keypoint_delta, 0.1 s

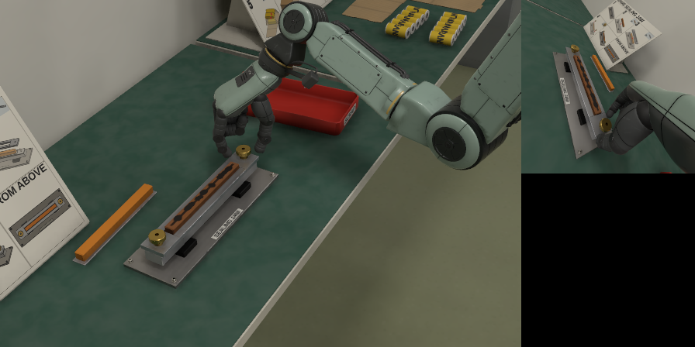R -61 812 1141, 1 100 0, -98 1 -18, 25, tips 19 26 149, 20 88 150, 8 53 89, -13 48 80. Camera 1737, -2 61 79, 100 4 0

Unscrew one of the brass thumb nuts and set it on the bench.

R500499498494501491502500513t500500500i500498500m500500501r500500500
